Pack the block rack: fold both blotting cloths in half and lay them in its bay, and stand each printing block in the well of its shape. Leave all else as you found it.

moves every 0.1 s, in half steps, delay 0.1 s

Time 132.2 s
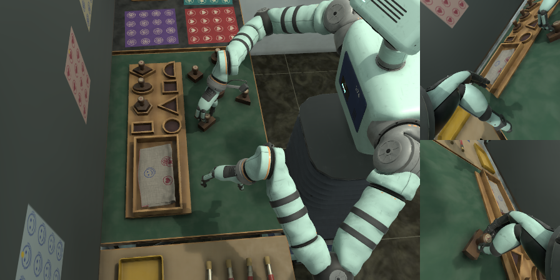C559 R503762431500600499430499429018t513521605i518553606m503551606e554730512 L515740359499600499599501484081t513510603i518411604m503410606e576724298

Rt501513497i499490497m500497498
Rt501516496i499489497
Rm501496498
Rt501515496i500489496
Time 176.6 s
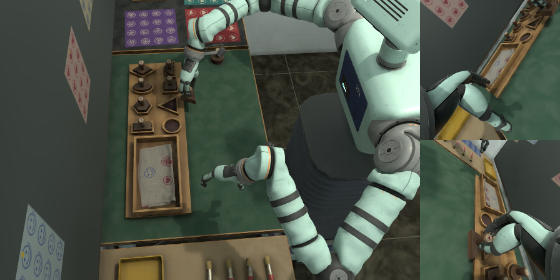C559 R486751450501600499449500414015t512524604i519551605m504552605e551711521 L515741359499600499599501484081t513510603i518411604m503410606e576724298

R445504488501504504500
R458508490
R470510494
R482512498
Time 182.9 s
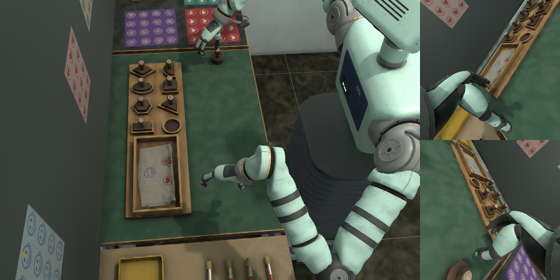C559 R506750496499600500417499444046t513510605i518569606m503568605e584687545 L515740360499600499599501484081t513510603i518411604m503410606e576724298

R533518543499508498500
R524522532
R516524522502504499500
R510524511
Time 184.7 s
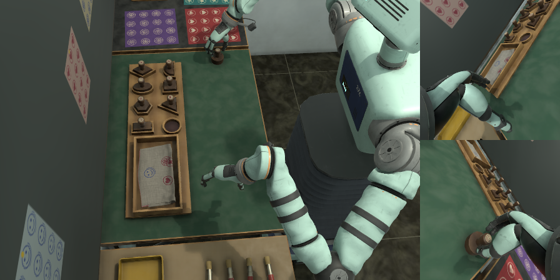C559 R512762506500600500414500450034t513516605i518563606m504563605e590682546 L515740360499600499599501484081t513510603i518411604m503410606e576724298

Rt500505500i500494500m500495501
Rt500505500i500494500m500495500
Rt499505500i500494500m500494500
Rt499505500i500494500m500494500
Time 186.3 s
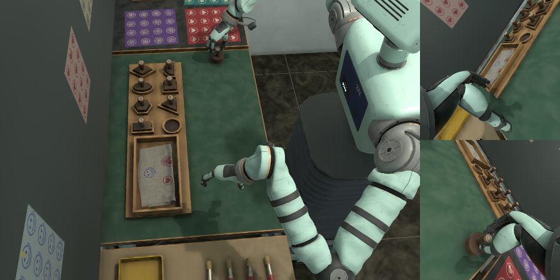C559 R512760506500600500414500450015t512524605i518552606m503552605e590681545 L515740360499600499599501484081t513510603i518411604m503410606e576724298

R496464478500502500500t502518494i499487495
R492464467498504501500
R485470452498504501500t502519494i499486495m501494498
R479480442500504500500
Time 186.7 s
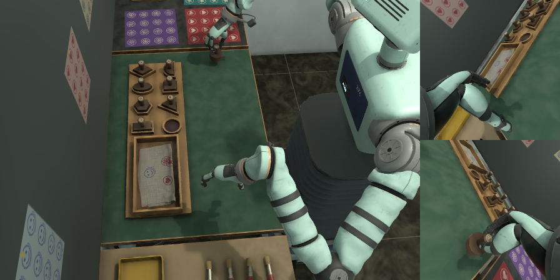C559 R511753501500600499413499451015t512524605i518552606m503552605e589677545 L515740360499600499599501484081t513510603i518411604m503410606e576724298

R475486432500504500500
R476490428500504500500t502520494
R477494423501504502500t502520493m500494497
R476496422499504503500t502521493i500485494
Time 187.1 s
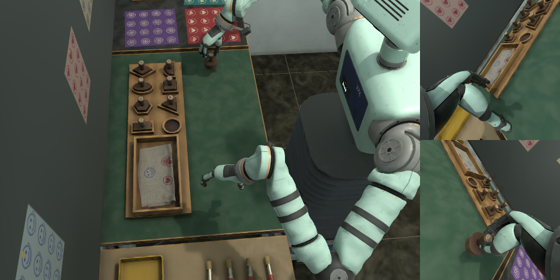C559 R505750487500600499411500454015t512524605i517552606m504552606e581691544 L515740360499600499599501484081t513510603i518411604m503410606e576724298

R472496423498504501500
R470496424500504500500
R472496423501506502500
R474496422499506503500
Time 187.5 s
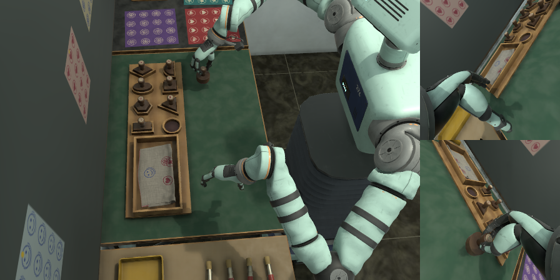C559 R498750470500600499410500457014t511524605i519551605m503552605e568704537 L515740360499600499599501485081t513510603i518411604m503410606e576724298

R475496424
R477494423500504500500
R475496424500506500500
R475498424499504503500
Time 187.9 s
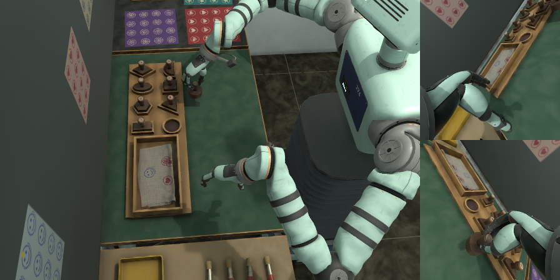C559 R492750453500600499408500460014t511524605i520551605m503552605e555712525 L515740360499600499599501485081t513510603i518411604m503410606e576724298

R474498429499504503500t504521493i497487495m501493497
R472498436
R469500445500502500500
R467500455500502500500
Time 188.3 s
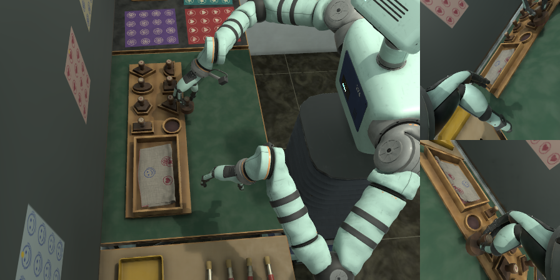C559 R485750437500600499407499463015t511524605i518551605m503552605e544716511 L515741359499600499599501485081t513510603i518411604m503410606e576724298

R465500462499502503500
R467502467499502503500
R471506474
R479508482
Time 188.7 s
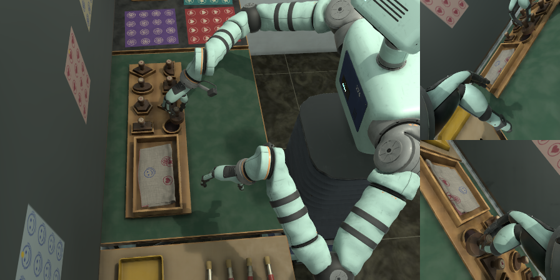C559 R477751428500600499406499465015t512524605i517551605m504552605e539717500 L515741359499600499599501484081t513510603i518411604m503410606e576724298

R488508490
R496508495
R499504498
R500500500
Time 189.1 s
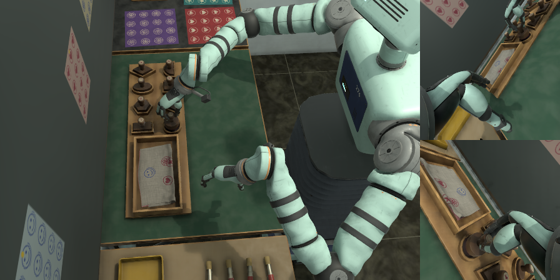C559 R474754425500600499406499465015t512524605i517551605m504552605e537718496 L515741359499600499599501484081t513510603i518411604m503410606e576724298

hold
R503498501
R503498501500502500500
hold
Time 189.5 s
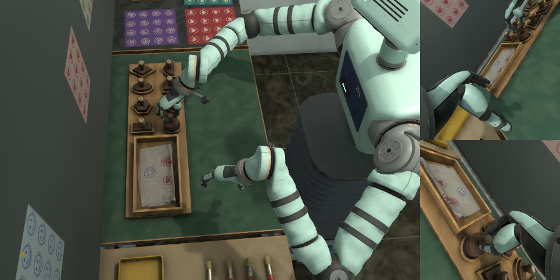C559 R474755425499600499406499465015t512524605i517551605m504552605e537718495 L515741359499600499599501484081t513510603i518411604m503410606e576724298

hold
hold
R504496501
R505496502
hold
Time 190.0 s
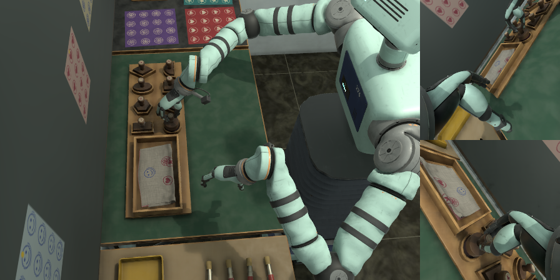C559 R474755425499600499406499466015t512524605i517551605m504552605e537718495 L515741359499600499599501484081t513510603i518411604m503410606e576724298

hold
R504500501
R503504501
R503506501
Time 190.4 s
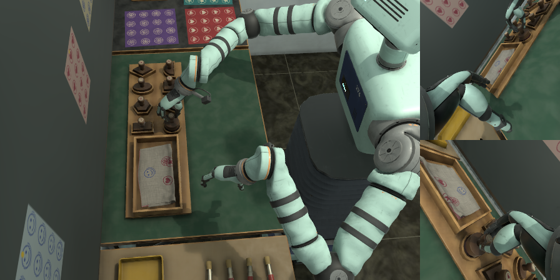C559 R474755425499600499406499466015t512524605i517551605m504552605e538718496 L515741359499600499599501484081t513510603i518411604m503410606e576724298

R503504501
R503504501
R503504501
R501504502
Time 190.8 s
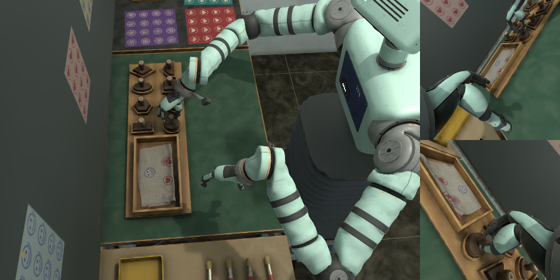C559 R474757425499600499406499466015t512524605i517551605m504552605e538719495 L515741359499600499599501484081t513510603i518411604m503410606e576724298

R501504502
R503504501
R503504501
hold
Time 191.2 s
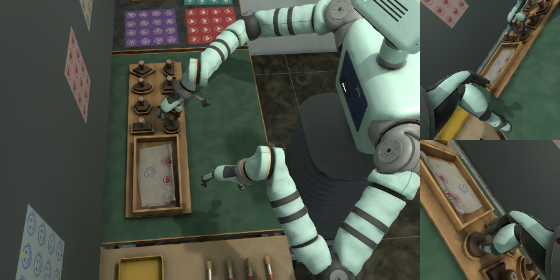C559 R474759425499600499406499466015t512524605i517551605m504552605e538720495 L515741359499600499599501484081t513510603i518411604m503410606e576724298

hold
Rt502516495i500490496m500495498
Rt501506499i500496499m500498500
R503500501t500499500i500501500m500501500
Rt500499500m500501500
Rt500498500i499502500m500502500
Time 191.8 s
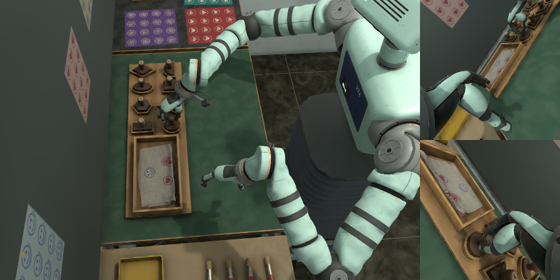C559 R474759425499600499406499466018t512522605i517552606m503553606e538720495 L515740359499600499599501484081t513510603i518411604m503410606e576724298

Rt500498500i500502500m500502500
Rt500495500i500507500m500506500
Rt501491499i500512499m500511499
Rt501487500i500516500m500515500
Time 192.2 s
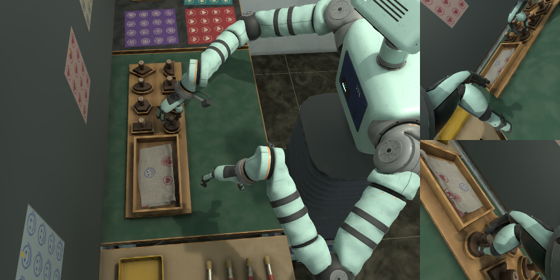C559 R474759425499600499406499466025t512519605i517557606m503557605e538720495 L515741359499600499599501484081t513510603i518411604m503410606e576724298

Rt501484500i500517500m500517500
Rt500482500i501518500m500518500
Rt500482499i501518499m500518500
Rt500486498i500514499m500515500
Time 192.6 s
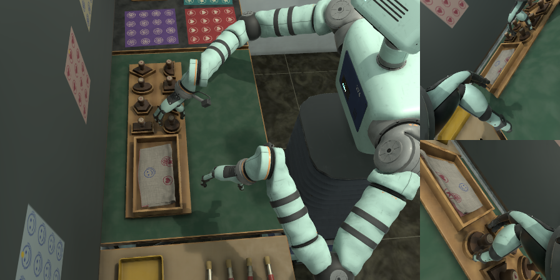C559 R474759425499600499406499466064t513501605i517578606m503578606e539720495 L515740359499600499599501484081t513510603i518411604m503410606e576724298

hold
hold
Ri500501500
Rt500499500
